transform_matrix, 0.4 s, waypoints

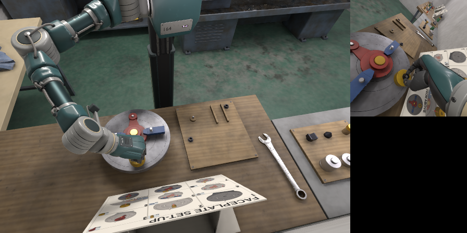R 533 -258 111, 0 -1 -100, 6 100 -1, 4, tips 14 34 124, 16 62 125, 7 44 69, -10 40 61, -21 39 55. Base. Camera 840 -230 734, -55 19 -82, 30 95 2
matrix: -0.998 0.061 -0.004 0.533 0.061 0.998 -0.008 -0.258 0.003 -0.008 -1.000 0.111; gripper: 0.004; thumb: 0.014 0.034 0.124; index: 0.016 0.062 0.125; middle: 0.007 0.044 0.069; ring: -0.010 0.040 0.061; little: -0.021 0.039 0.055
base: 0.000 0.000 0.000

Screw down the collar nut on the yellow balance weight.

matrix: -0.710 0.704 0.000 0.532 0.704 0.710 -0.001 -0.259 0.000 -0.001 -1.000 0.110; gripper: 0.000; thumb: 0.017 0.043 0.121; index: 0.017 0.052 0.122; middle: 0.007 0.044 0.065; ring: -0.010 0.041 0.058; little: -0.021 0.040 0.052
